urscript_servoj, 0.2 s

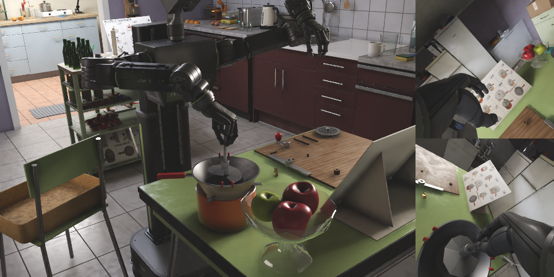R joints 105 45 -103 80 110 -54 -14, 620 -189 235, 0 0 -100, 70 71 0, 0, tips 13 31 104, 20 42 105, 5 45 105, -8 35 48, -18 34 43. L joints 115 67 -81 113 80 -73 39, 522 257 400, 25 -5 -97, -95 17 -26, 42, tips 12 -12 104, 20 -66 105, 5 -67 105, -8 -34 55, -18 -33 50. Torso joints 650. Camera 1502 -819 671, -78 51 -37, 56 83 -4
servoj([1.8404, 0.7844, -1.7935, 1.3999, 1.9113, -0.9390, -0.2513]) # right
rq_move(255) # right
set_thumb([0.013, 0.031, 0.104]) # right
set_index([0.020, 0.042, 0.105]) # right
set_middle([0.005, 0.045, 0.105]) # right
set_ring([-0.008, 0.035, 0.048]) # right
set_little([-0.018, 0.034, 0.043]) # right
servoj([2.0049, 1.1711, -1.4220, 1.9671, 1.3966, -1.2768, 0.6781]) # left
rq_move(123) # left
set_thumb([0.012, -0.012, 0.104]) # left
set_index([0.020, -0.066, 0.105]) # left
set_middle([0.005, -0.067, 0.105]) # left
set_ring([-0.008, -0.034, 0.055]) # left
set_little([-0.018, -0.033, 0.050]) # left
set_torso([0.650])

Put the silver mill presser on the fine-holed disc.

servoj([1.7962, 0.8029, -1.8031, 1.4227, 1.8807, -0.8919, -0.2452]) # right
set_thumb([0.014, 0.039, 0.102]) # right
set_index([0.019, 0.039, 0.104]) # right
set_middle([0.005, 0.040, 0.103]) # right
set_ring([-0.008, 0.034, 0.048]) # right
servoj([2.0052, 1.1717, -1.4221, 1.9684, 1.3962, -1.2773, 0.6785]) # left
rq_move(122) # left
set_thumb([0.013, -0.012, 0.104]) # left
set_middle([0.005, -0.066, 0.105]) # left
set_ring([-0.008, -0.034, 0.054]) # left
